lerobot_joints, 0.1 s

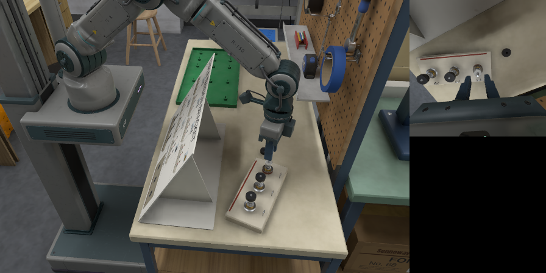R joints 27 45 12 84 -11 52 9, 615 -199 924, 0 0 -100, 37 93 0, 28. Torso joints 541. Base. Camera 504 -848 1546, -8 74 -66, 100 9 -1
{"j1.pos": 27.5, "j2.pos": 45.0, "j3.pos": 12.0, "j4.pos": 84.1, "j5.pos": -10.7, "j6.pos": 52.2, "j7.pos": 9.2, "grip.pos": 26, "t1.pos": 540.8, "forward.pos": 0.0, "left.pos": 0.0, "turn_left.pos": 0.0}

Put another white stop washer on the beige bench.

{"j1.pos": 27.3, "j2.pos": 45.2, "j3.pos": 11.9, "j4.pos": 84.3, "j5.pos": -10.8, "j6.pos": 51.8, "j7.pos": 9.4, "grip.pos": 26, "t1.pos": 540.8, "forward.pos": 0.0, "left.pos": 0.0, "turn_left.pos": 0.0}
